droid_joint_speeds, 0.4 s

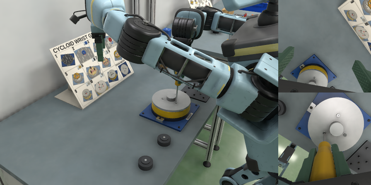R joints 114 7 -81 108 -85 99 -129, 356 38 191, 1 -1 -100, 76 -64 1, 27. L joints 134 19 -100 54 -72 100 71, 618 188 301, 0 0 -100, 60 -80 0, 110. Torso joints 447. Base. Camera 12 855 688, 46 -70 -54, -84 -54 0

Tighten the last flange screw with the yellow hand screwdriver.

[-0.03, 0.00, -0.03, 0.01, -0.04, -0.02, 0.00, 1.00, 0.00, -0.01, 0.00, -0.01, 0.00, 0.00, -0.01, 0.00, 0.000, 0.000, 0.000, 0.000]
